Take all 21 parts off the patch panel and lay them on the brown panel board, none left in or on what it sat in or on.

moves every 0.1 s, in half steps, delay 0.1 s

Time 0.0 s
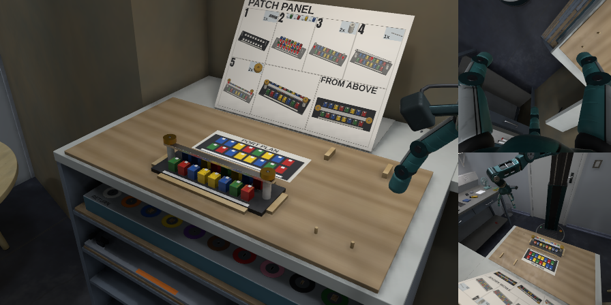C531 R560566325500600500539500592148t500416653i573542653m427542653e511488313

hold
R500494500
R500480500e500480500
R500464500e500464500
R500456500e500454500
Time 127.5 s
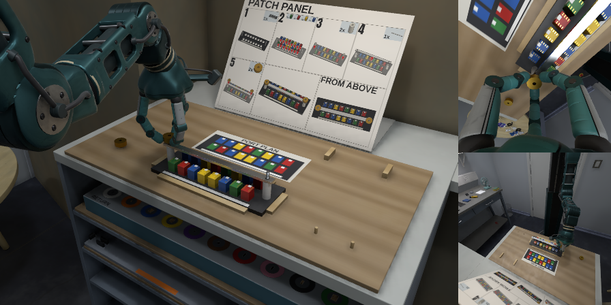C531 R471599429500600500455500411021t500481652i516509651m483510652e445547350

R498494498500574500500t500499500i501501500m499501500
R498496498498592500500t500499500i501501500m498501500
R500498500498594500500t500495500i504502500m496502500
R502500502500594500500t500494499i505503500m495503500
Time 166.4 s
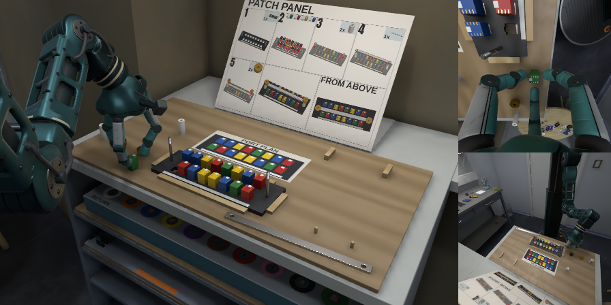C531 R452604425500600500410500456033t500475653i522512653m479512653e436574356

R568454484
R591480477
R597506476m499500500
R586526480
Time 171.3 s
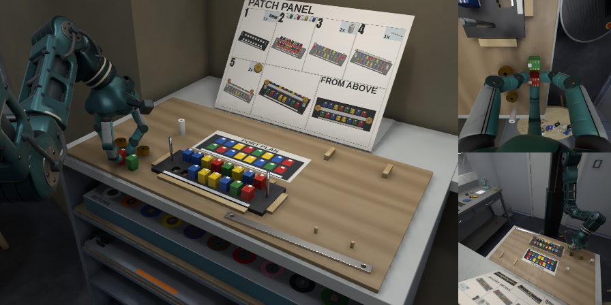C531 R445608429500600500410500456016t500482652i515509651m489506650e433572360

Ri488489493
Rt501512494i487488491m506496497
Rt501512494i487488491m506496497
Rt500509496i490491494m504497498
Rt500503499i497497499m501499500
Rt500499500i501500500m499500500
Rt500499500i501501500m499501500
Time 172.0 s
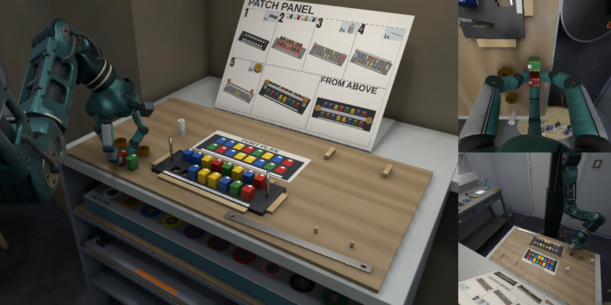C531 R445608429500600500410500456017t500482652i516509652m489506650e433573359

Rt500498500i501501500m498501500
Rt500498500i502501500m497501500
Rt500496500i503502500m497502500
hold
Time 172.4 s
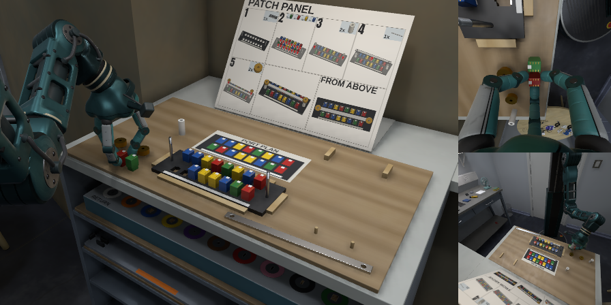C531 R445609429500600500410500456022t500479652i518510652m487508650e433573359

Rm495503501
R500500500t500499500i502501500m495503502
R500498500t500499500m495503502
R500484500t500499501i501501501m496502502
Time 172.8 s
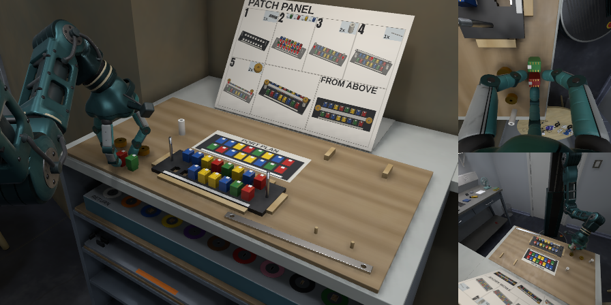C531 R445609429500600500410500456030t500476652i521512652m482511651e433573359

R504464499
R517442494
R538432486
R568446476
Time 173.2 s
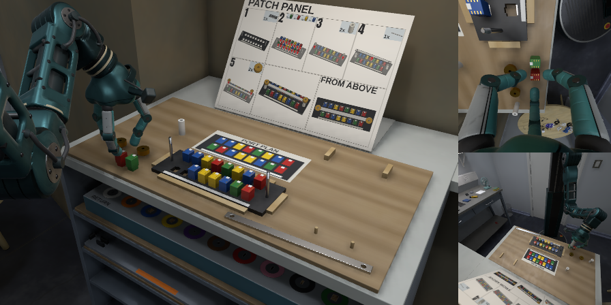C531 R448600428500600500410500456033t500475653i522513653m479512652e434572361

R593472466
R604492462
R606502462
R599518463
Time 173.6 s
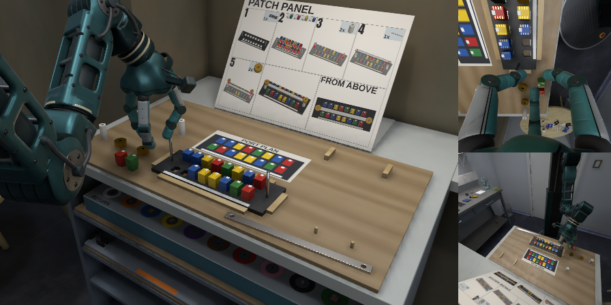C531 R468594421500600500410500456033t500475653i522513653m479512652e441572359

R583534468
R553550481
R525556491
R507546496
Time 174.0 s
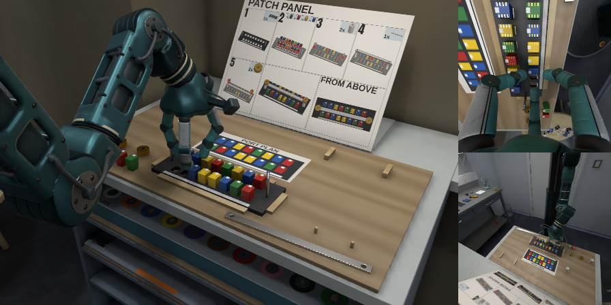C531 R483602415499600500410499455033t500475653i522513653m479512652e448575353

R500530500
R498514500
hold
hold
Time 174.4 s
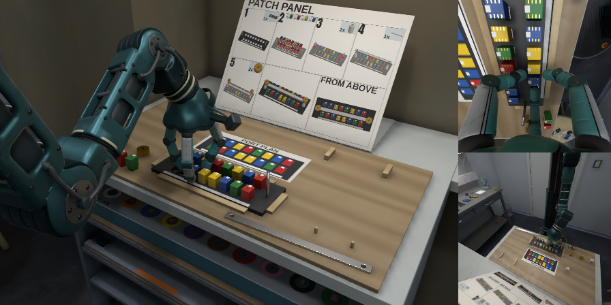C531 R483608415500600500410500456033t500475653i522513653m479512652e447576350

hold
Rt500506500i495497500m504498500
R500500502
R502498502t500506500i495497500m504498500
Rt500501500i496497500m504498500
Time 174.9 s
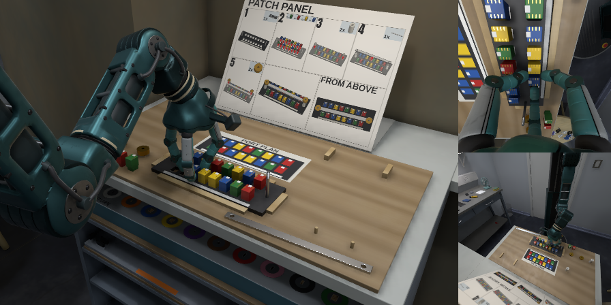C531 R483608415500600500410500456025t500480653i518510653m482511652e447576350

R500500500t500506498i493496497m506497498
Rt500516492i481489489m517490490
Rt500524486i472484479m526485481
Rt500520489i476486484m518490488
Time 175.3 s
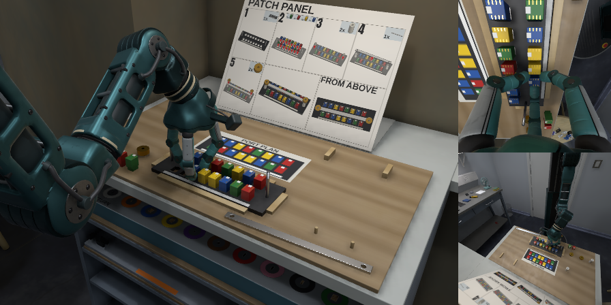C531 R483608415500600500410500456016t500482652i515509652m489506650e447576350

R505498497t500513494i483490490m509495495
R514496491t500513494
R518498488t500514493i482489489m510494494
R518498488t500517491i480488487m513493492
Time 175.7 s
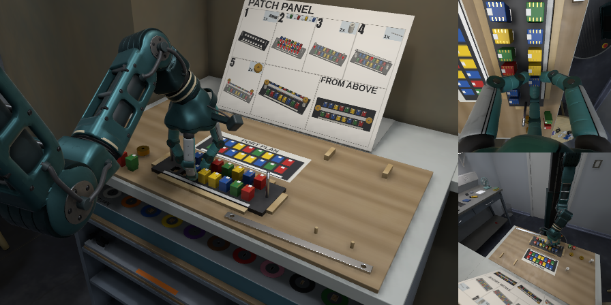C531 R484608415500600500411500455015t500482652i515509652m489506649e447576350

R509500494t500518490i478487485m514492491
R496498503t500520489i477486484m516491490
R493494506i476485483
R495488503t500521488i475484482m517490489
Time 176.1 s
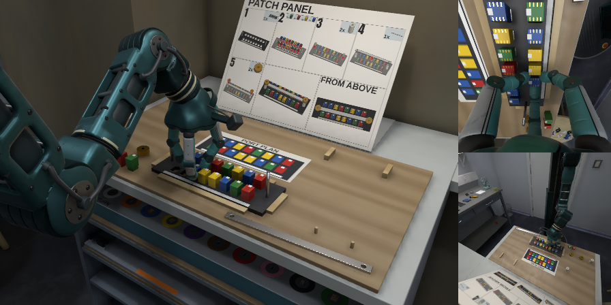C531 R484608415500600500410500455015t500483652i515509652m490506648e447576350

R496488501t500516492i481488488m510494495
R498494500t500515493i482488489m509495496
Ri482488488
R500500500i482488489m510494495
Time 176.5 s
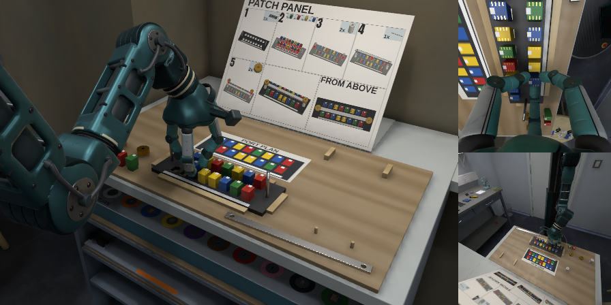C531 R483606415500600500410500456015t500483652i515509652m489506649e447576351

Rt500514493i483488490m509495495
R500492500t500512494i486490491m507496496
R500478500t500511494i487490492m505497497
R489462504t500511495i488490493m504497498
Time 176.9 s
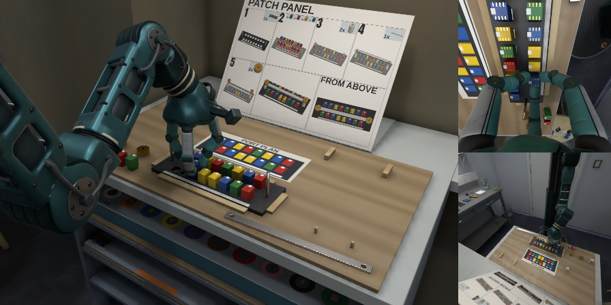C531 R483605415500600500410500456015t500482652i515509652m489506650e447575351

R470450512t500510495i488491493m504498498
R443454522i489491493m503498498
R421472533i489491493
R406488538i490491494
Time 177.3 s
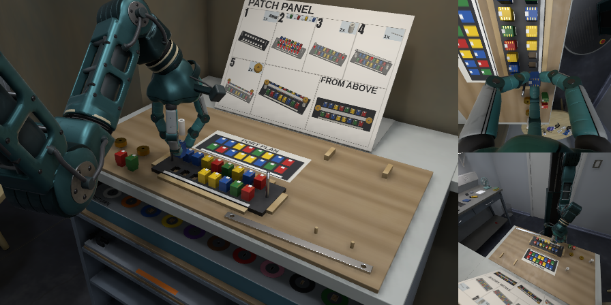C531 R475595419500600500410500456016t500482652i515509652m489507650e446574356

R402496541t500509496i490491494m503498499
R402502541i490491494
R404504540i490491494
R411516535i490491494m503498499
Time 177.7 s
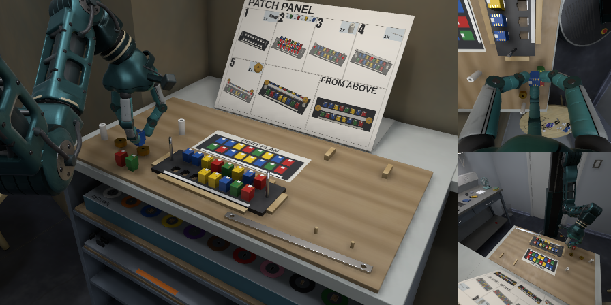C531 R454595427501600500410500456016t500482652i516509652m488507650e438571362

R425534530i490491494
R447548521i490491494
R476552511t500510496i490490494m503497498
R494546501t500511495i488489493m505496497
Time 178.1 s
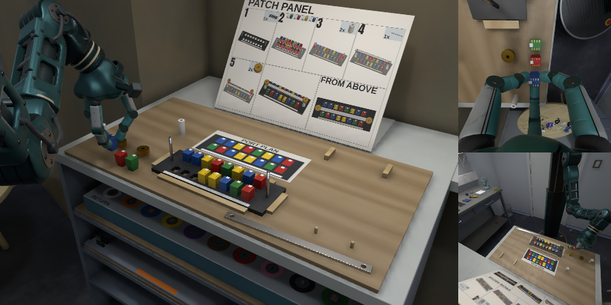C531 R440603433501600499410500456016t500482652i516509652m488507650e431569365

R500532498t500509496i490491494m502498499
R500518500i490491494
Ri490491494
Rt501510495i490490493m503498498
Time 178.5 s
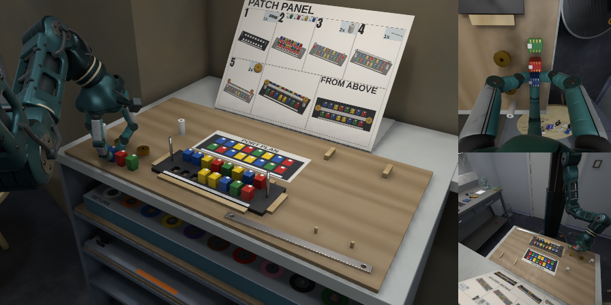C531 R440608433500600500410500456016t500482652i516509652m489507650e431570363

Rt501511495i488489492m505497497
Rt501512494i487488491m506496496
Rt500506498i493494497m503498499
Rt500499500i500500501m500500501
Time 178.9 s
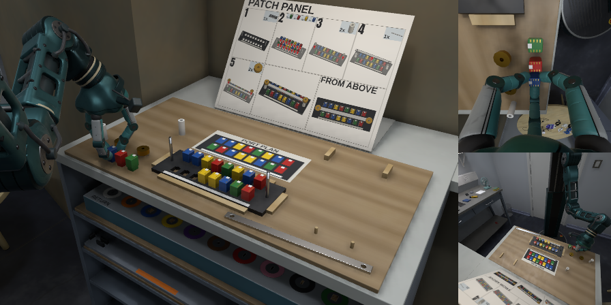C531 R440608433500600500410500456016t500483652i516509651m489506649e431570363

Ri501500500m499501500
Rt500498500i501501500m498501500
Rt500498500i502501500m497501500
Rt500497500i502501500m497502501
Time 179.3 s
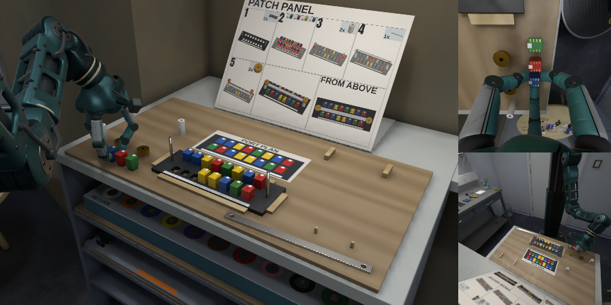C531 R439609433500600500410500456020t500480652i518510652m487507650e431570363

Rt500496500i504502500m494504501
Rt500496500m494504502
Rm494503501
Rm496502501
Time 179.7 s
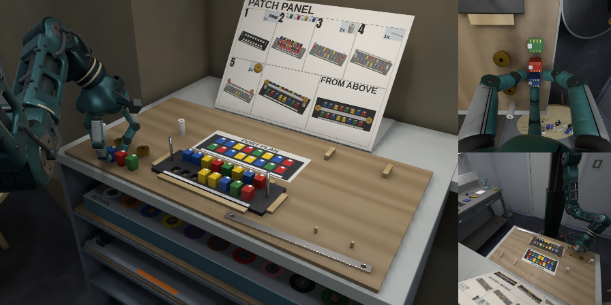C531 R440609433500600500410500456030t500476652i521512652m481511651e431570363

R500492500
R500480500
R506460499
R513440493
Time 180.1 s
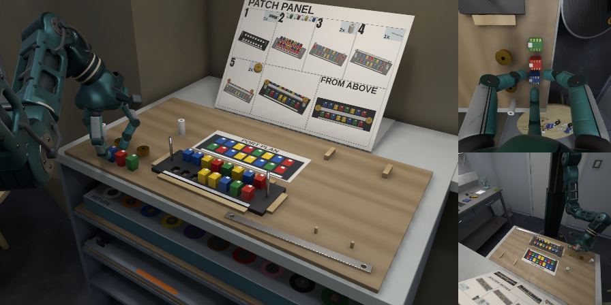C531 R440606433500600500410500456033t500475652i522512652m479512652e431570363

R536438484
R564454472
R586474464
R594490460
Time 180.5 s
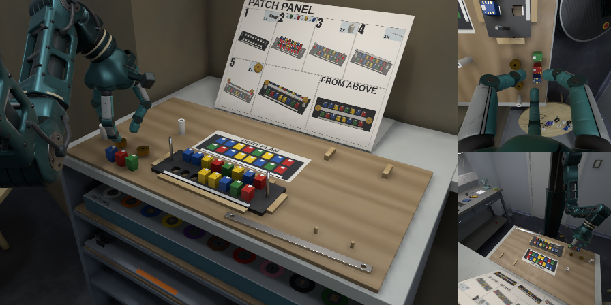C531 R449595429500600500410500455033t500475652i522512652m479512652e434570365

R596498460
R593500458
R593502458
R594506460
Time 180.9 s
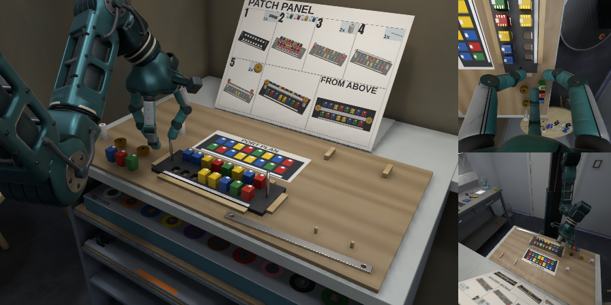C531 R470594420500600500410500455033t500475652i522512652m479512652e443572359

R584518464
R569536469
R547548478
R522550489
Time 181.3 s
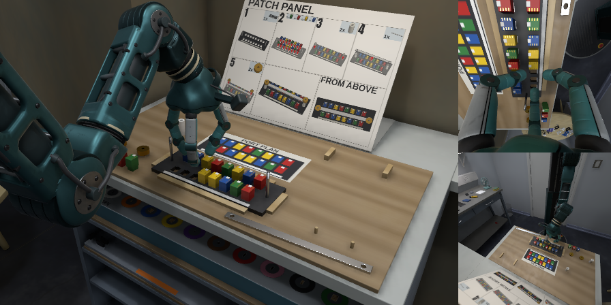C531 R487599412499600500410499456033t500475652i522512652m479512652e449574353

R507544496
R500530500
R500516500
R500506500
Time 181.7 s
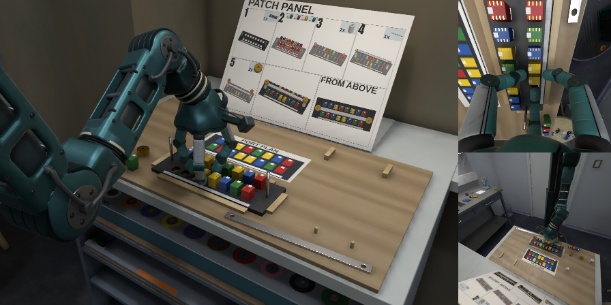C531 R488607412500600500410500455033t500475652i522512652m479512652e449576349

hold
hold
Rt500504500i496498500m503498500
R498500502
Rt500504500i496498500
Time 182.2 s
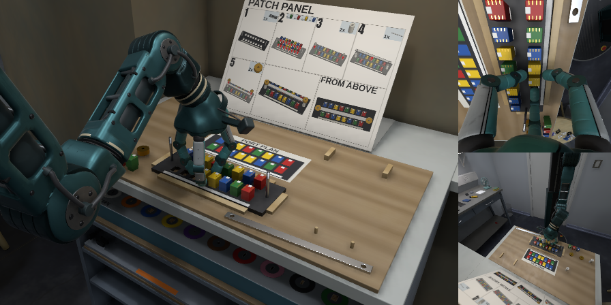C531 R488608412500600500410500456030t500477652i520512652m480512652e448576348

Rt500504500i496498500m503498500
Rt500504500i496498500m503498500
Rt500501500i499499500
Ri498499499m501500500
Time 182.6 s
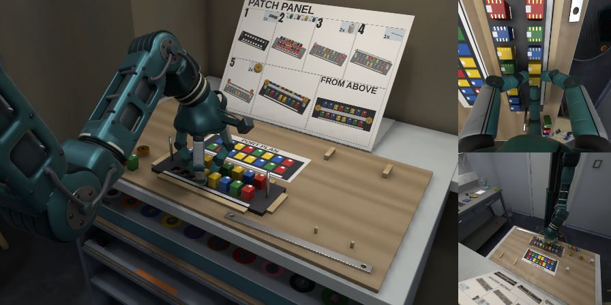C531 R488608412500600500410500456022t500481653i517510653m483510652e448576349

Rt500512494i485491491m513493493
Rt500522488i472484481m525486483
R500500500t500527484i467481474m529483477
R505498497t500524486i470483478m521488484
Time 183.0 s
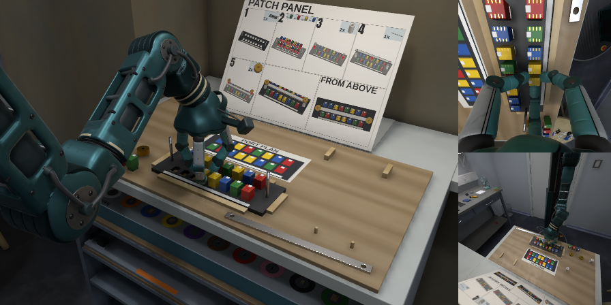C531 R488608412500600500410500456014t500483651i515509651m490506649e448576349

R514498491t500518491i477487485m514492491
R520498488t500519490i476486484m515491490
R518500488t500521488i473484481m517490488
R509500494t500524486i470482478m521488485
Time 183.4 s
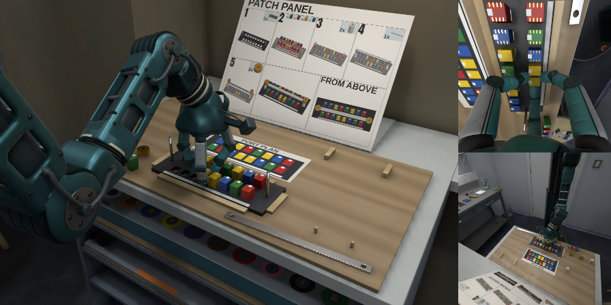C531 R489608411499600501411500455014t500483651i515509651m490506648e449576348

R496498503t500525485i469481476m522487484
R493494504t500526485i469481476
R496488501i469481475
R498488500t500521489i475484482m515491490
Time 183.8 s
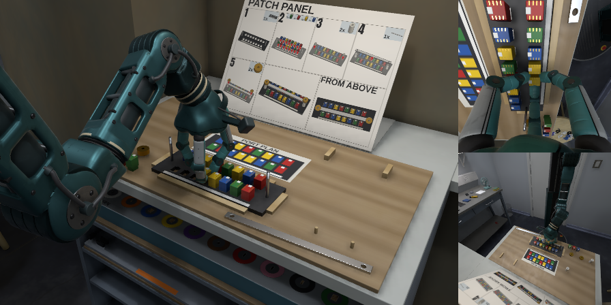C531 R489607412500600500410500456013t500483651i515509651m491505648e448576349

Rt500518491i478485485m512493493
Ri478485485
R500500500i478485485
Ri478485485
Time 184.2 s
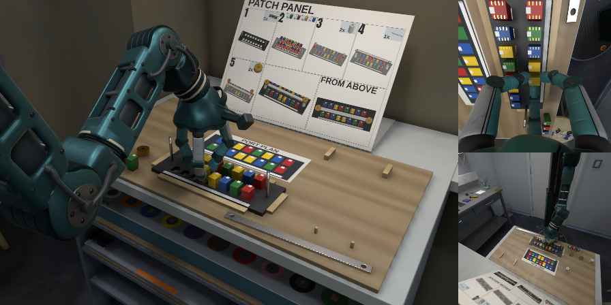C531 R488606412500600500410500456014t500483652i515509651m490506648e449576349

R500492500t500515493i482487489m509495495
R500478500t500513494i485488491m506496497
R489462506t500512495i486489492m505497498
R468450515t500511495i487489492m504497498
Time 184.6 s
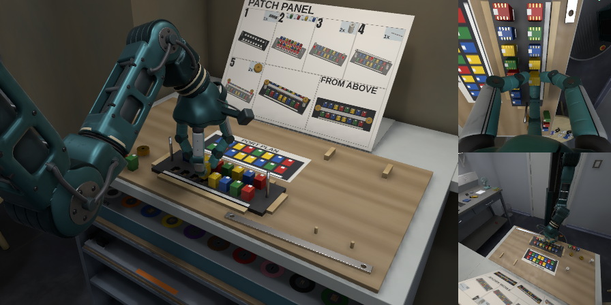C531 R488603412500600500410500456015t500482652i515509652m490506649e449576350

R442454526i488489493m503498498
R418472537t500510495i489490493
R405488544i489490493m503498498
R401498545i490490494m502498499
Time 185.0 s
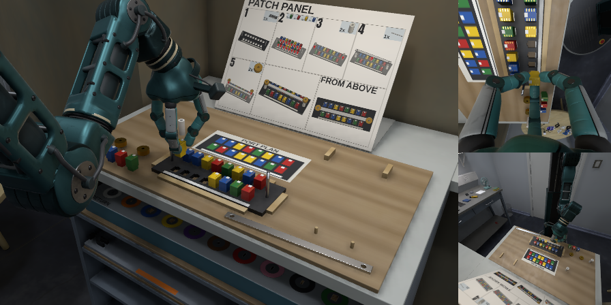C531 R474595418500600500410500455015t500482652i515509652m489506649e446573356

R401500545i490490493m502498499
R403500545i490490494
R403500545t501509496i490490494m502498499
R403504545i490490494m501498499
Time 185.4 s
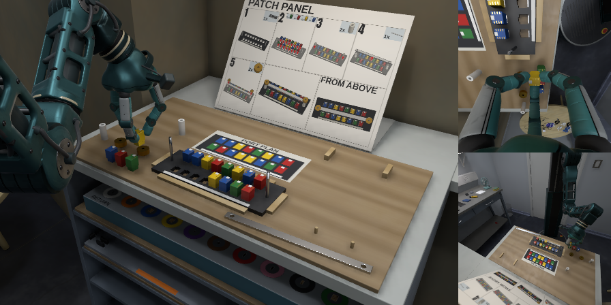C531 R453595428500600500410500456016t500482652i515509652m489506649e438571363

R410516541i490490494
R422532537i490490494
R446546526t501510495i489489493m502498499
R476554511t501511495i488488492m504497498
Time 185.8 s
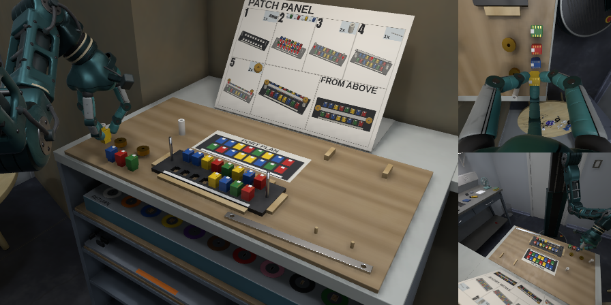C531 R435600437501600499410500456016t500482652i515509652m489506649e429567369

R494548501t501512494i487487491m506496497
R500532498t501513494i486487491m506496497
R500516500t501513494i486487491m506496497
R500506502t501509496i491490494m500499500
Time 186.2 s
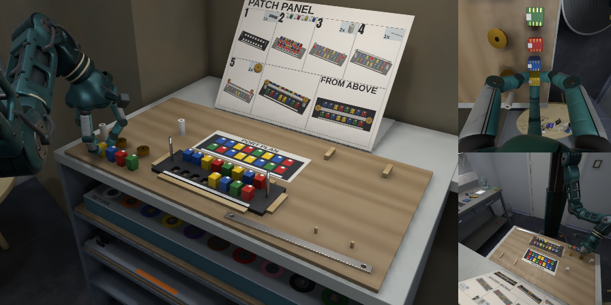C531 R433608438500600500410500456015t500482652i515509652m490506649e428568367

Rt501510495i490489493m501498499
Rt501512494i488488492m503497498
Rt501513494i486487491m506496497
Rt500506497i493493496m503498499
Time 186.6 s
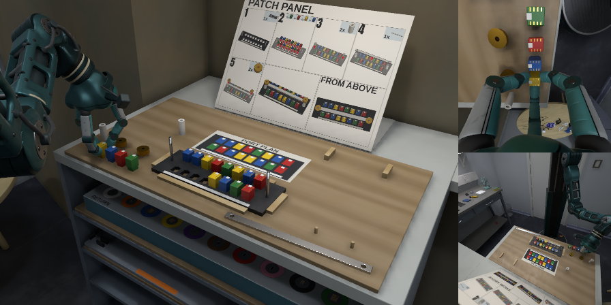C531 R433608438500600500410500456015t500483651i516509652m489506649e428567367

Rt500499500i500500501m500500501
Rt500499500i501500500m499501500
Rt500498500i501501500m498501500
Rt500498500i501501500m497502500
Rt500497500i502501500m497502500
Rt500496500i504502500m494504501
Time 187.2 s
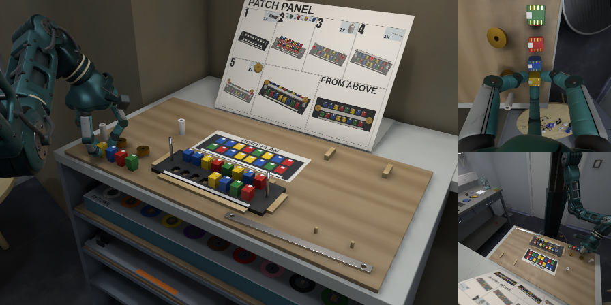C531 R433609438500600500410500456020t500480652i518510652m488507650e428568367

Rm493504502
hold
Rt500498501m496502502
R500492500
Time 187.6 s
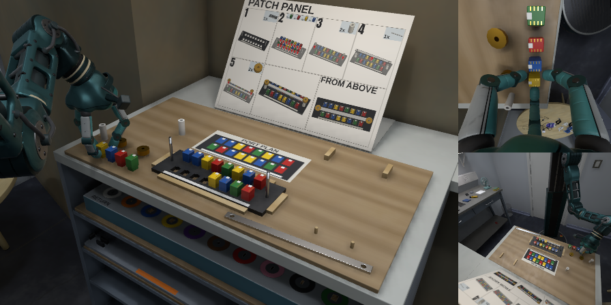C531 R433609438500600500410500456031t500476652i521512652m481511651e428568367

R500480500m498501501
R505460497
R515438493
R537436482
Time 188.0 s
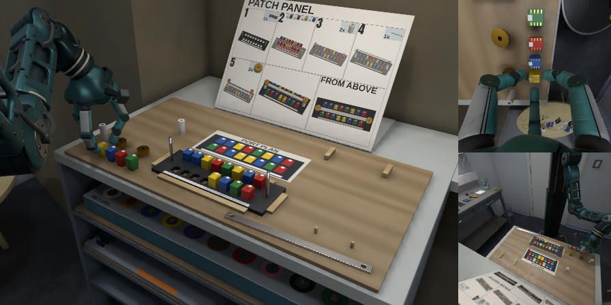C531 R434604437500600500410500456034t500474653i521512652m479512652e428567368

R565454470
R588476459
R595492454
R595498454
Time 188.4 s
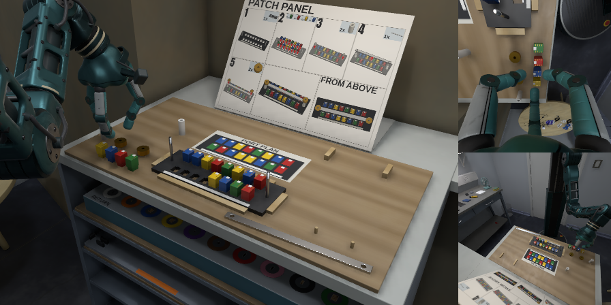C531 R446594432500600500410500456034t500474653i521512652m478513652e433569366

R595500456
R595500456
R595500454
R595502456
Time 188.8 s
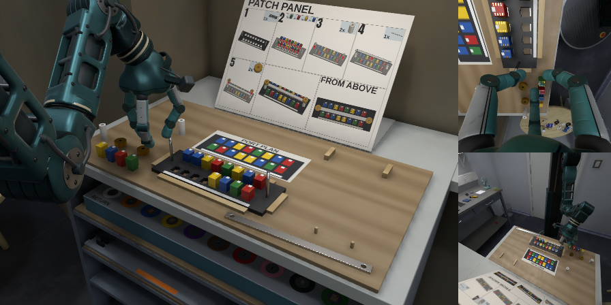C531 R467594421500600500410500456034t500474653i521512652m478513652e442572359

R595506456
R586516460
R570534465
R548548476
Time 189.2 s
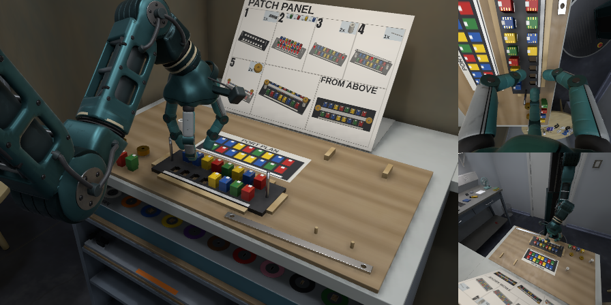C531 R487596412499600500410500455034t500474653i521512652m478513652e450574353

R524552487
R507544496
R500530500
R500516500
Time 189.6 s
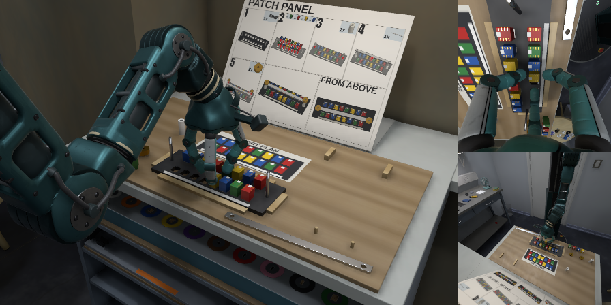C531 R493606408500600500410499455034t500474653i521512652m478513652e450576348

R500506500
R500502500
hold
hold
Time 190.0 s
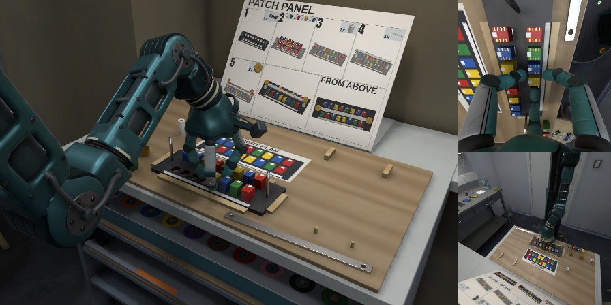C531 R493608408500600500410500456033t500475652i521512652m478513652e450577347

Rt500505500i496498500m504497500
hold
Rt500505500i496498500m505497500
Rt500505500i496498500m505497500
Ri496498500
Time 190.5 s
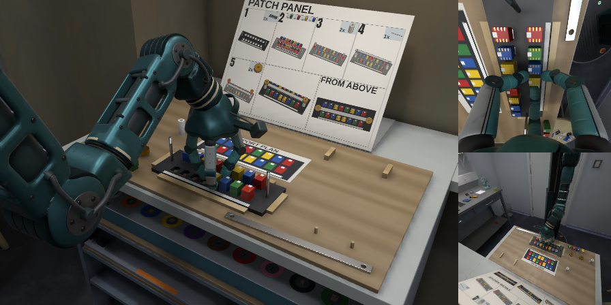C531 R493608408500600500410500456024t500480653i518510652m483510653e450577347

Rt500510495i488493493m512493493
Rt500517490i479488486m520489486
Rt500516491i481489488m516491489
R504498497t500514493i483490490m512493493
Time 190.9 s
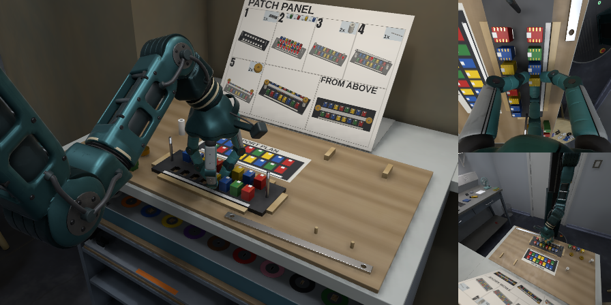C531 R493608408500600500410500456015t500483652i515509651m489506649e450577347

R512498491t500516492i480488488m514492491
R518498488t500518491i478487486m517490489
R518498488t500520489i476486484m520488486
R509498494t500523487i473484481m521487485
